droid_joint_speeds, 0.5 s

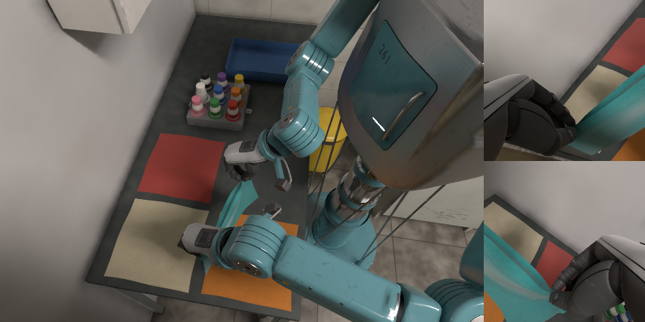R joints 40 -12 -59 82 -11 -113 85, 433 48 256, 0 0 -100, 84 -55 0, 0, tips 16 41 123, 20 54 124, 3 49 124. L joints 51 42 -57 90 57 -56 6, 537 206 256, 0 0 -100, -84 54 0, 2, tips 15 -46 122, 20 -60 125, 4 -66 123. Torso joints 493. Base. Camera 506 400 885, -11 -53 -84, -98 21 0

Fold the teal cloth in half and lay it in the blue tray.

[0.02, -0.02, 0.02, 0.00, 0.00, -0.03, -0.03, 1.00, 0.000, 0.000, 0.000, 0.000, 0.000, 0.000, 0.000, 0.000, 0.000, 0.01, 0.01, 0.01, 0.02, 0.01, -0.02, 0.01, 1.00, 0.000, 0.000, 0.000, 0.000, 0.000, 0.000, 0.000, 0.000, 0.000, -0.011, 0.000, 0.000, 0.000]
